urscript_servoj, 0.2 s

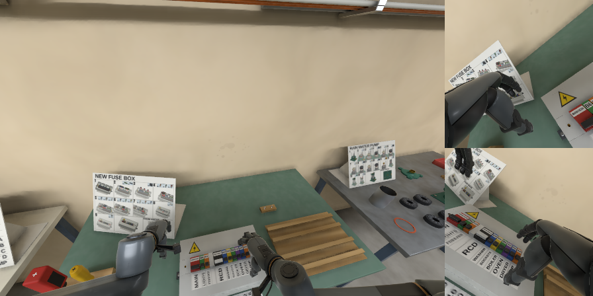R joints -7 76 -65 135 -36 -49 108, 332 -168 974, 16 17 -97, 99 1 16, 82, tips 17 -2 124, 28 96 125, 6 96 124, -17 96 121. L joints 41 67 -83 135 9 -71 94, 436 119 1023, 0 0 -100, -100 3 0, 70, tips 17 -4 124, 28 -90 125, 6 -90 125, -16 -90 121. Torso joints 843. Base. Head -14 34. Camera 135 -22 1616, 80 -20 -56, -25 -97 0
servoj([-0.1144, 1.3295, -1.1386, 2.3483, -0.6348, -0.8631, 1.8913]) # right
rq_move(38) # right
set_thumb([0.017, -0.002, 0.124]) # right
set_index([0.028, 0.096, 0.125]) # right
set_middle([0.006, 0.096, 0.124]) # right
set_ring([-0.017, 0.096, 0.121]) # right
servoj([0.7138, 1.1626, -1.4522, 2.3537, 0.1562, -1.2444, 1.6368]) # left
rq_move(69) # left
set_thumb([0.017, -0.004, 0.124]) # left
set_index([0.028, -0.090, 0.125]) # left
set_middle([0.006, -0.090, 0.125]) # left
set_ring([-0.016, -0.090, 0.121]) # left
set_torso([0.843])
set_base([0.000, 0.000, 0.0000])
set_head([-0.2505, 0.5991])

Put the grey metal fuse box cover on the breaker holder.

servoj([-0.0496, 1.4577, -1.0681, 2.3039, -0.3981, -0.6494, 1.9140]) # right
set_index([0.029, 0.097, 0.125]) # right
set_thumb([0.017, -0.003, 0.124]) # left
set_index([0.027, -0.090, 0.125]) # left
set_ring([-0.017, -0.090, 0.121]) # left
set_base([0.000, 0.000, 0.0001])
set_head([-0.2507, 0.5981])
